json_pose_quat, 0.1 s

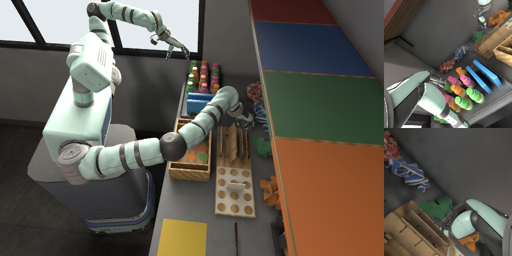R 720 -16 928, -2 0 -100, 98 -19 -2, 2, tips 13 33 102, 18 46 104, 3 49 104. L 445 341 1051, 0 0 -100, -100 0 0, 81, tips 13 10 103, 18 -89 104, 3 -90 105. Base. Camera 455 -589 1645, 5 63 -77, 100 -6 1
{"right": {"position": [0.720, -0.016, 0.928], "rotation": [0.004, -0.771, -0.636, 0.008], "gripper": 0.002, "thumb": [0.013, 0.033, 0.102], "index": [0.018, 0.046, 0.104], "middle": [0.003, 0.049, 0.104]}, "left": {"position": [0.445, 0.341, 1.051], "rotation": [0.001, 0.708, -0.706, 0.000], "gripper": 0.081, "thumb": [0.013, 0.010, 0.103], "index": [0.018, -0.089, 0.104], "middle": [0.003, -0.090, 0.105]}, "base": [0.000, 0.000, 0.000]}

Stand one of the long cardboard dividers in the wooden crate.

{"right": {"position": [0.739, -0.007, 0.909], "rotation": [0.001, -0.771, -0.636, 0.000], "gripper": 0.006, "thumb": [0.012, 0.028, 0.104], "index": [0.018, 0.050, 0.106], "middle": [0.003, 0.051, 0.105]}, "left": {"position": [0.446, 0.341, 1.051], "rotation": [0.001, 0.708, -0.707, 0.000]}}
